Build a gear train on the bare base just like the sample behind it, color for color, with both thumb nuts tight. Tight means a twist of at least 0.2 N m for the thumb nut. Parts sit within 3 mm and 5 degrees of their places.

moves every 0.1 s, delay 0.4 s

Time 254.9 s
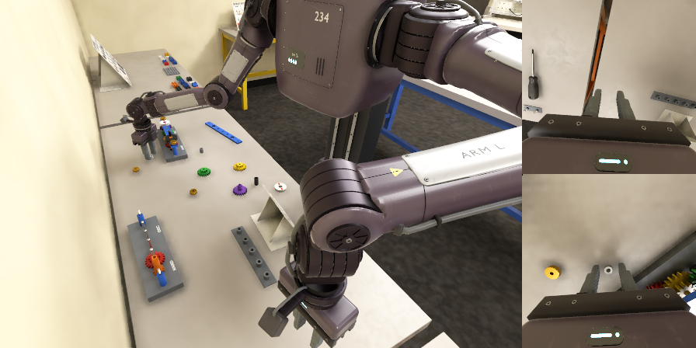C537 R384676511500600501527499596035e468596488 L520628305500600500440500580028e590536309

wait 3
R502499499
hold
hold
R501499500
hold
R501499500500500500489
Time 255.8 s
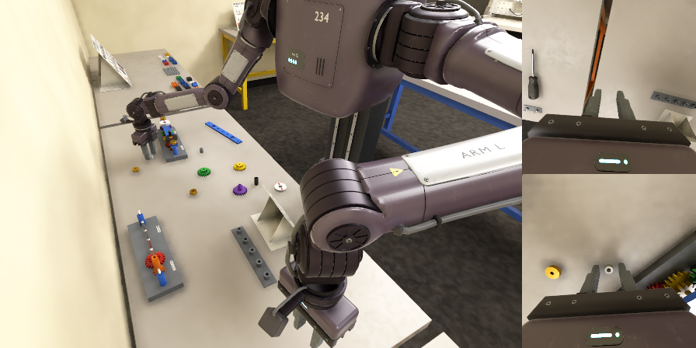C537 R385677510500600501527499596035e469596487 L520628305500600500440500580028e590536309

R501500500
R501501500500500501465
hold
hold
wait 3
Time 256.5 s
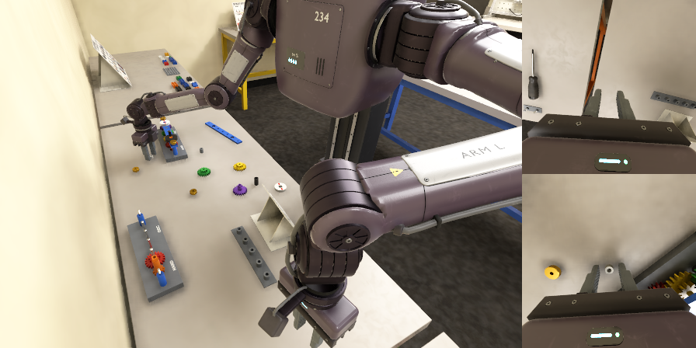C537 R385677510499600501527499596034e469596487 L520628305500600500440500580028e590536309

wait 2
R501494500
R501488500
R502483500
R502478500
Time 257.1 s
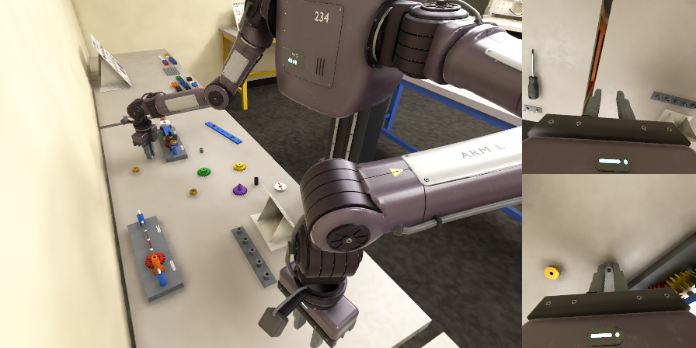C537 R385677510499600501527499596015e469596487 L520628305500600500440500580028e590536309

R501472499
R501468497
R506468487499501499500
R511471475499502499500
